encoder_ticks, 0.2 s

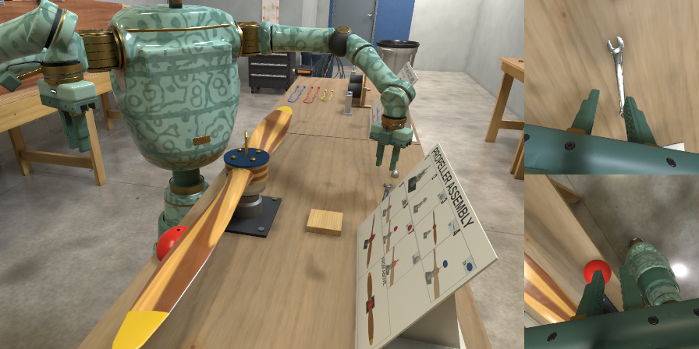R joints 98 75 -79 113 -130 130 61, 389 -379 1167, 0 0 -100, -93 -36 0, 21. L joints 98 49 -122 67 -97 77 92, 531 420 963, -1 0 -100, 99 17 -1, 34. Torso joints 410. Base. Camera 1141 -484 1433, -73 52 -44, 58 81 0
3168,2896,1151,3338,568,3531,2747,21,3158,2602,666,2813,943,2923,3100,34,410,0,0,2048

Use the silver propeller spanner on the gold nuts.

3168,2896,1151,3337,568,3531,2746,21,3106,2589,687,2738,961,2899,3249,34,410,0,0,2048
